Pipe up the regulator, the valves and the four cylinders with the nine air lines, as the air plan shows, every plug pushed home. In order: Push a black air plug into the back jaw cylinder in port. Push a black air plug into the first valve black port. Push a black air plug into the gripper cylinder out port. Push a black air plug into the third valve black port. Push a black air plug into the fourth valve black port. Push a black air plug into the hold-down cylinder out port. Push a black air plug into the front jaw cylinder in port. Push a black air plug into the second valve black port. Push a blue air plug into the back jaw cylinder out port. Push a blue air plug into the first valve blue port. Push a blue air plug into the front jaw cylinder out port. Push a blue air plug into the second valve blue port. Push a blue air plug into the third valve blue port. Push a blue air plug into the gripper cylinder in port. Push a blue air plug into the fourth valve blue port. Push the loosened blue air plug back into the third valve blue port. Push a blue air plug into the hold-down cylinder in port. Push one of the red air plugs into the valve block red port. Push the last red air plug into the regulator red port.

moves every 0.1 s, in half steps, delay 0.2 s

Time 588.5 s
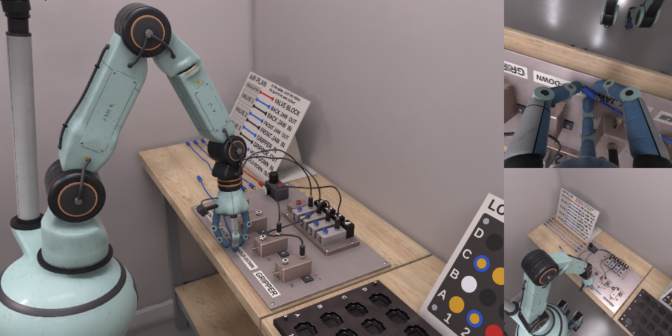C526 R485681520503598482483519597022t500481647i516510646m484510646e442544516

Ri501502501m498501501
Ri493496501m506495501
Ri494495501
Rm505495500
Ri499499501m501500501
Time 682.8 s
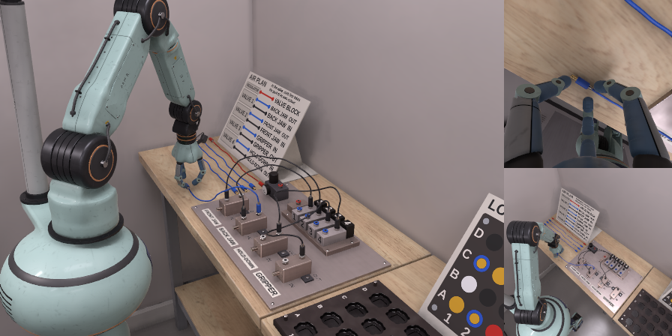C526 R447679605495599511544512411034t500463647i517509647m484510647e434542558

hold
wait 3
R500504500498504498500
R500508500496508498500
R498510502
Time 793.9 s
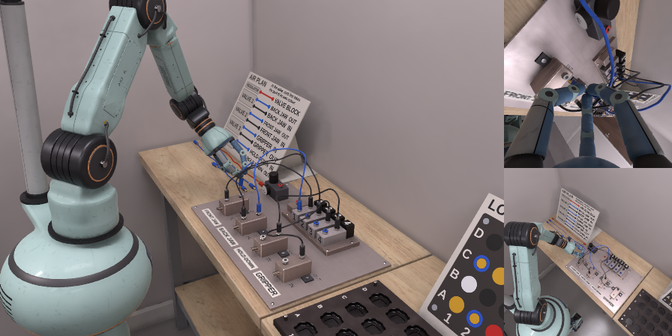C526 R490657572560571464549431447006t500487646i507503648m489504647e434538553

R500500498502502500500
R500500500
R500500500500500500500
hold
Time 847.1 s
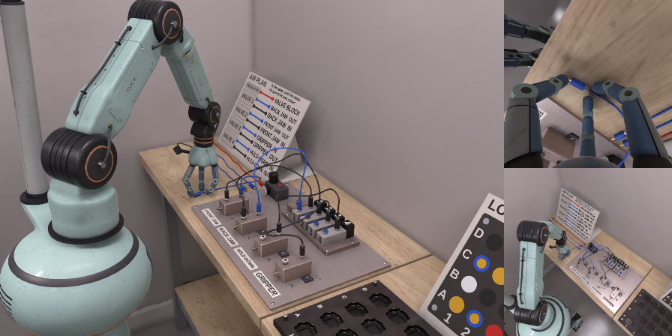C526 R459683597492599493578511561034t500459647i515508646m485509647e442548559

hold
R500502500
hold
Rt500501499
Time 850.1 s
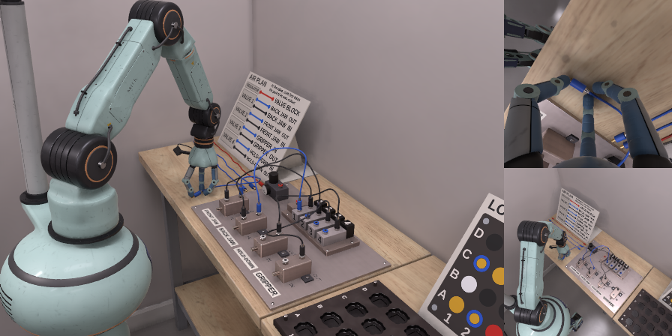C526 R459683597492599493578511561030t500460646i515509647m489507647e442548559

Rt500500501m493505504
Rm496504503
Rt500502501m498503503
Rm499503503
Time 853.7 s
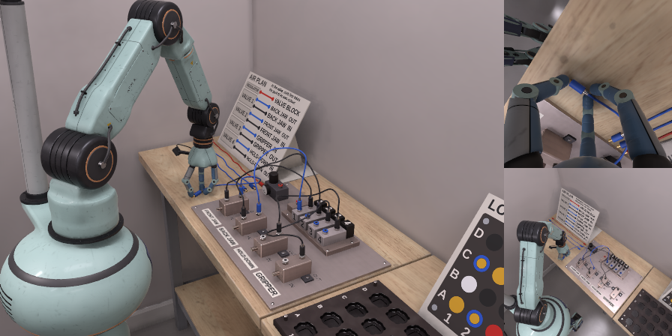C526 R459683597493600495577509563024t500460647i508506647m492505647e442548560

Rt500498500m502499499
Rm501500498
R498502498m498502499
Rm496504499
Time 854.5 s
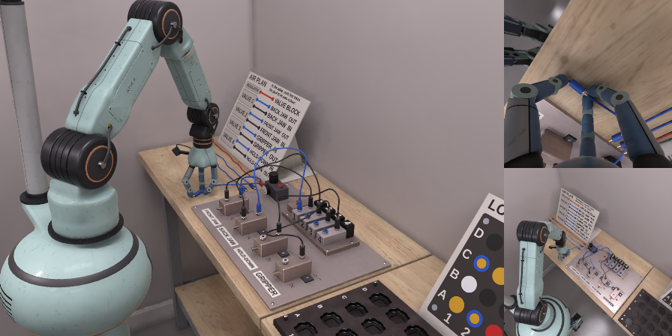C526 R459683597493600495577509563026t500458647i505505647m489507646e442548559

hold
Ri504504500m499500500
Ri506505500m497501500
Ri506505500m496502500
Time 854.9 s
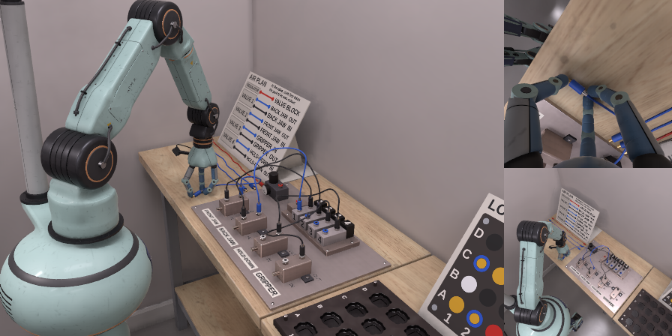C526 R459683597493600495577509563024t500459647i505505647m490506647e442548559

Ri506503500m498501500
Ri502500500
Rm501500500
hold
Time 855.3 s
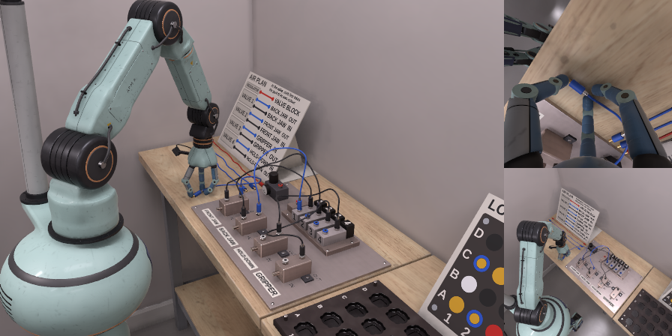C526 R459683597493600495577509563031t500459647i512510647m487507646e442548559

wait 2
R500500500502500498500
R500498500504500496500
R498496500505500493500
R498496500505500493500t500501500
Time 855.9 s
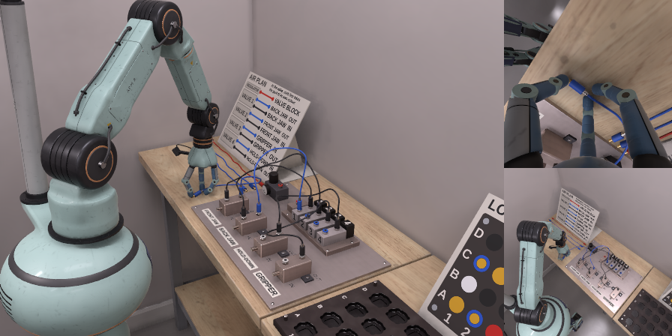C526 R459683597494600496577507563030t500459647i511509647m488507646e441547559

R500496500507500493500
R500496500507500491500
R500496500505500493500
R500498498504500496500
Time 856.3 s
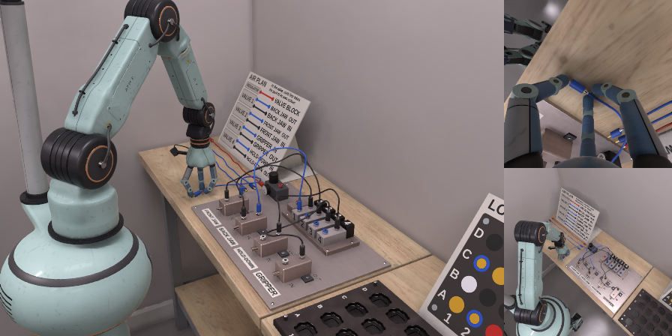C526 R459682597499600500577501564030t500459647i511509647m488507646e439545558

Rt500499499
R500500500
Rt500499500
hold
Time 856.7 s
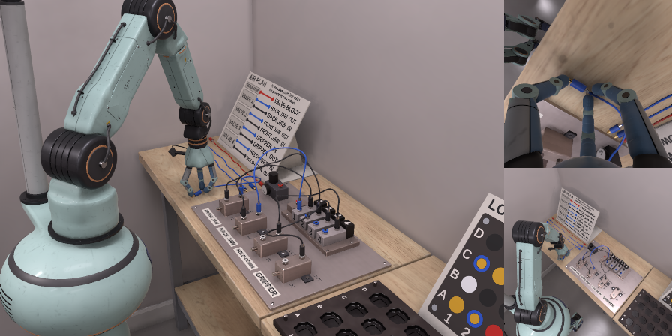C526 R459682597502600502577497564030t500459646i511509647m488507646e439544557

hold
hold
hold
hold
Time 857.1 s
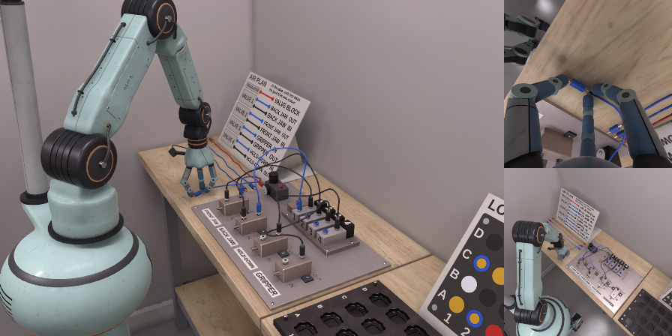C526 R459682597502600502577497564030t500459646i511509647m488507646e439544557

R500502500498500502500
R500504502494500505500
R500504502495500507500
R502504502495500507500
hold
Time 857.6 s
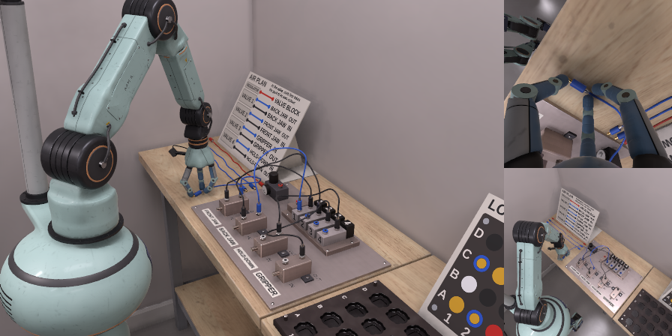C526 R459682598500600500577500564030t500459646i511509647m488507646e440545558

Rt500501501
hold
Rt500502501
hold
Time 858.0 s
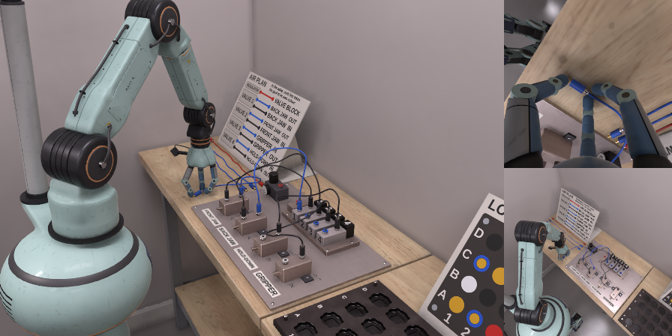C526 R459683598497600498577503564030t500459647i511509647m488507646e440546559

Rt500501499
hold
Rt500499498
Rt500498498
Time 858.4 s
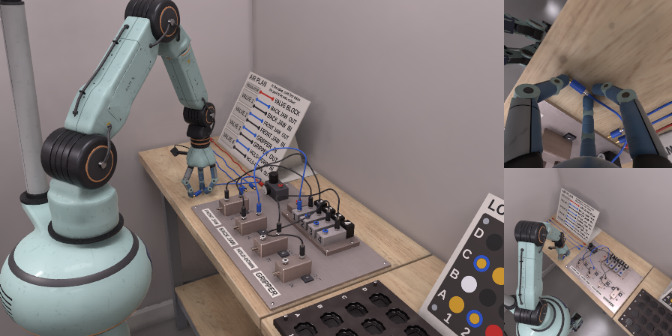C526 R459683598497600498577503564029t500460647i511509647m488507646e440546559

hold
Rt500498500
Rt500500501
Rt500500502
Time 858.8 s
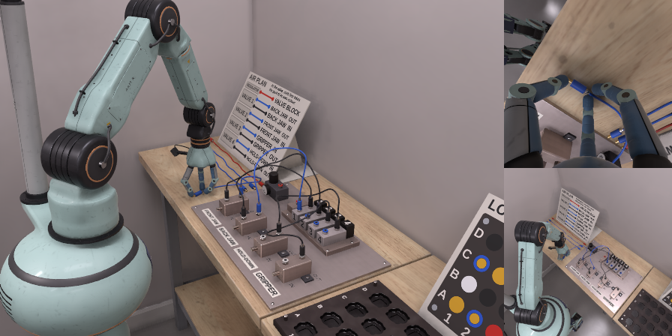C526 R459683598497600498577503564031t500458645i511509647m488507646e440546559

hold
Rt500502501
Rt500503501
hold
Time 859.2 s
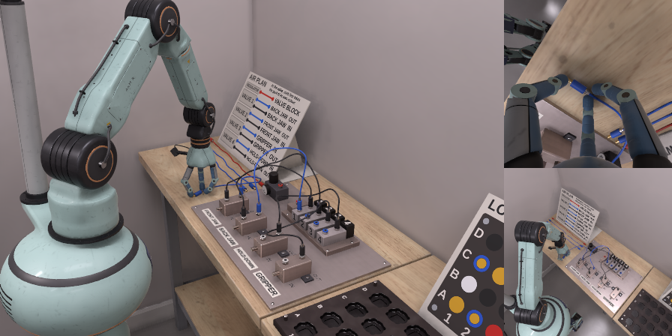C526 R459683598497600498577503564031t500458647i511509647m488507646e440546559

Rt500503500
Rt500501499
Rt500499498
R500500500502500498500t500497498
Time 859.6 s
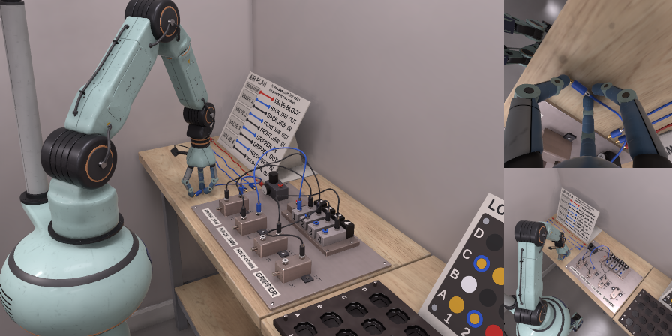C526 R459683598497600498577503564029t500461647i511509647m488507646e440546559

R500498500504500498500t500495498
Rt500497500
R500500500t500500501
Ri501499500
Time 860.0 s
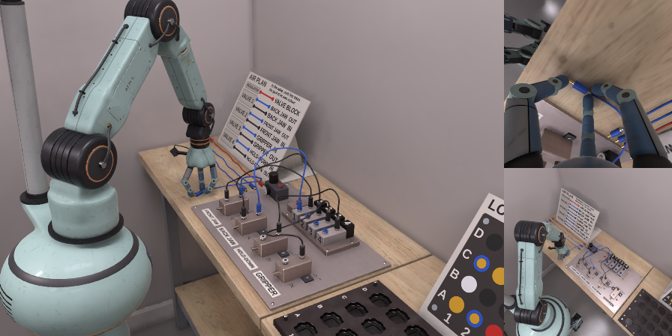C526 R459683598498600499577502564031t500458645i511509647m488507646e440545558

Ri502499500
Rt500501501
hold
hold
hold
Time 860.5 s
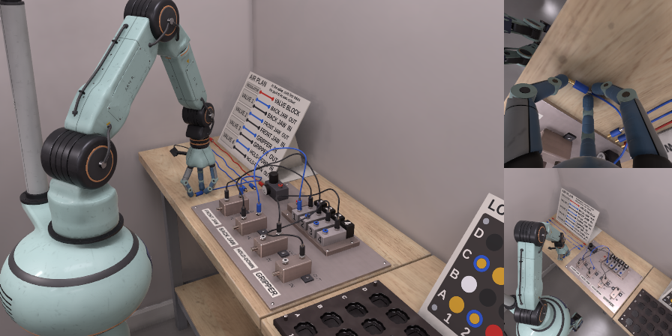C526 R459683598498600500577502564031t500458646i513508647m488507646e440545558

R500494500t500501500
R500488500t500501499
R500490500
hold
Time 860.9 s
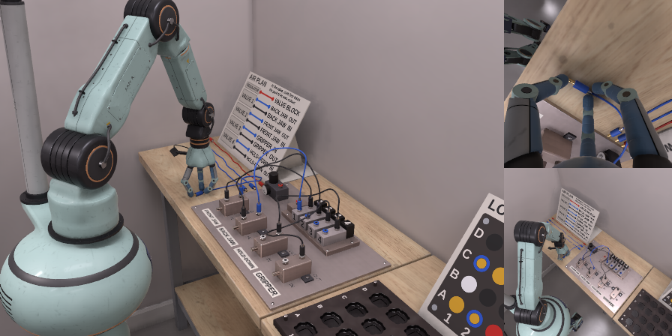C526 R459681598498600500577502564031t500459647i513508647m488507646e440545557

Rt500499500
hold
Rt500499501
hold
Rt500498500m499500500
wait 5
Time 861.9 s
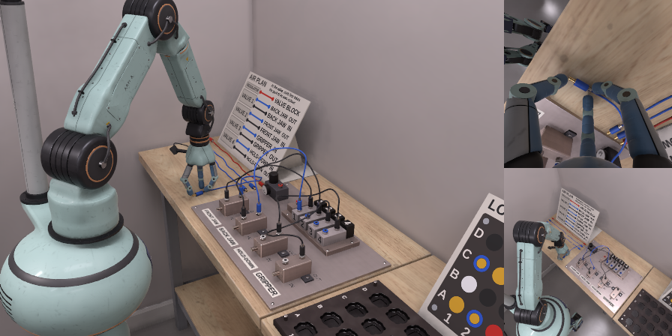C526 R459681598498600500577502564033t500457646i513508647m487507647e439544557

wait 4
R504498504502502498500
R507498505502504496500
R509498505503504494500
R507500505
R504500502502502498500
hold
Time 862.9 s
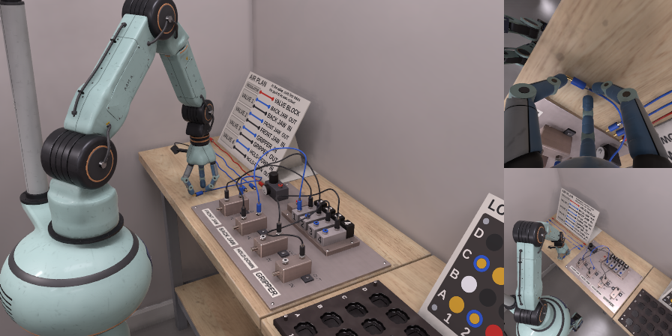C526 R460681599502600501579498562033t500457646i513508647m487507647e439544557

R500504500
R500508500
R500508500
R502506500
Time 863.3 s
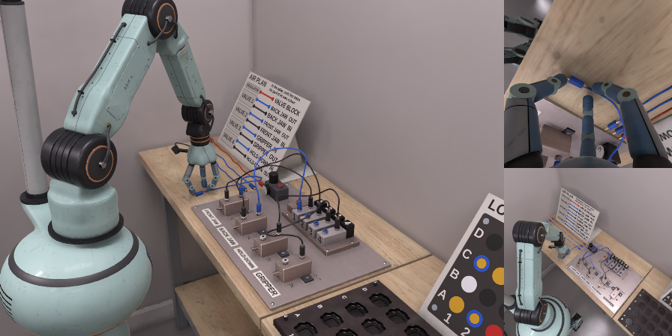C526 R461681599502600502579497561033t500457646i513508647m487507647e439545557

R500504500t500501501
R500502500
Rt500502501
Rt500503500
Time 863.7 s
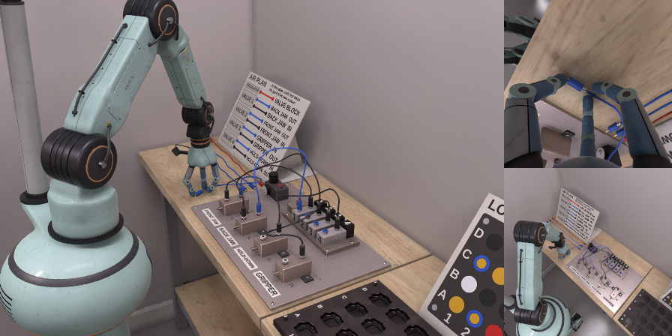C526 R461682599502600502579497561033t500456647i513508647m487507647e440545558

hold
Rt500502499
R500500500503500494500t500500498
R498496500507500489500t500498498
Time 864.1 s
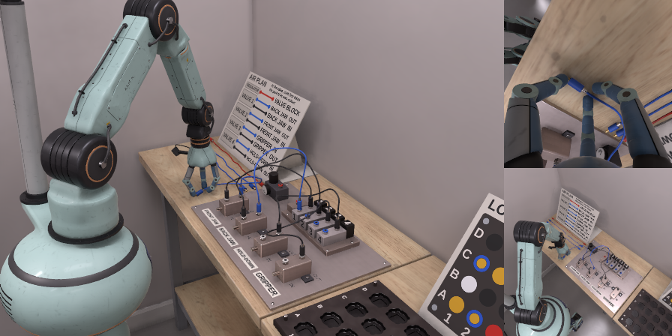C526 R461682599502600502579497561031t500459647i513508647m487507647e440545558

R498496500507500493500t500497499
Rt500496500
Rt500498501
Rt500500501
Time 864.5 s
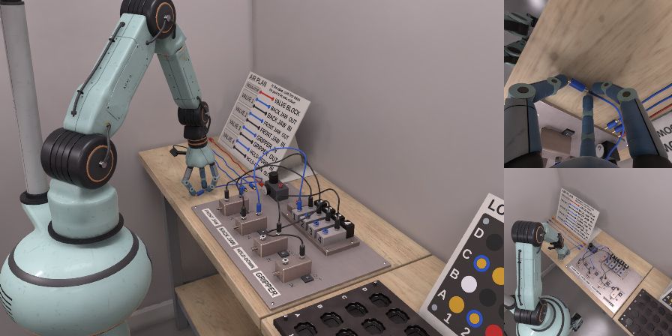C526 R461682599507600506579491561033t500456645i513508647m487507647e438544557

Rt500501501i495497500m504498500
Rt500503501
Rt500503501i496497500m504498500
R500500500t500504502
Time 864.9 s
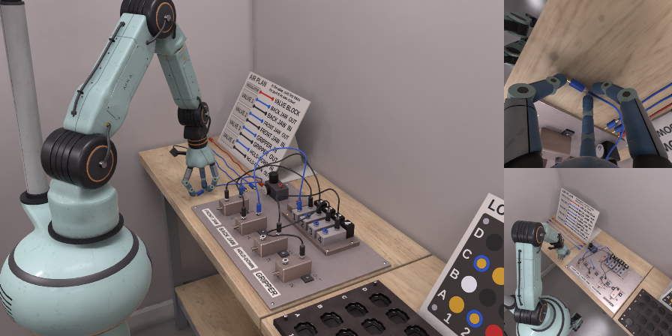C526 R461682599507600506579491561031t500456646i511507647m488507647e438544557

Rt500503501
Rt500502500
Rt500500499
Rt500498498
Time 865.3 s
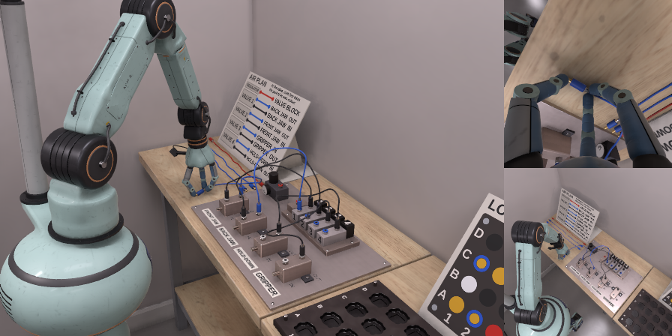C526 R461682599507600506579491561025t500459648i509505647m491506647e438543557

Rt500496497
Rt500495497
Rt500497499
Rt500500501
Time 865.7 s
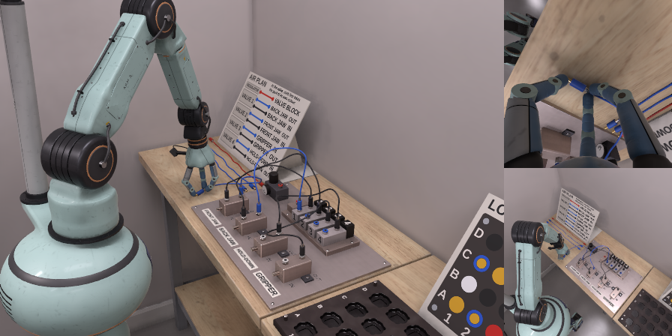C526 R461682599507600506579491561027t500457645i509505647m491505647e438543557

Rt500502502
Ri504502500m496502500
hold
Rt500501501i504502500m496502500
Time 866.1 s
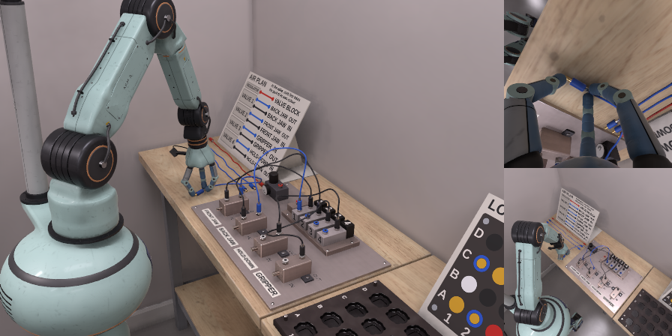C526 R461682599507600506579491561029t500456646i510506647m490506647e438543557

Rt500502501
Rt500503501i501501500
Rt500503500
Rt500502499
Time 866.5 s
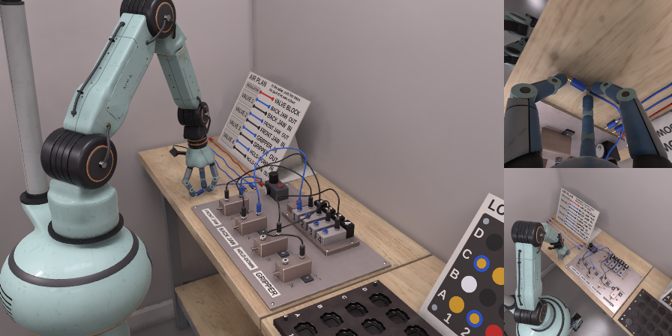C526 R461682599507600506579491561032t500458647i513507647m487507647e438543557

Rt500500499
Rt500498498
Rt500496499
hold
